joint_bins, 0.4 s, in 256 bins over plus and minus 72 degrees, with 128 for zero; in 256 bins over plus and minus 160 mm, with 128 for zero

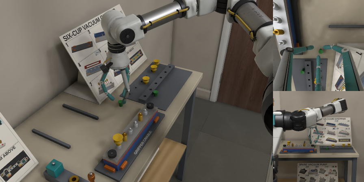R joints 119 54 -116 110 99 -77 83, 590 -281 54, 0 1 -100, 86 -51 0, 40, tips 0 -27 199, 23 13 199, -23 13 199. Torso joints 255. Base. Camera 149 382 659, 39 -71 -59, -88 -47 -2

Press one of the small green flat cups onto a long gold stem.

125 128 128 125 127 129 125 59 128 128 128 128 128 128 128 128 128 128 128 128 128
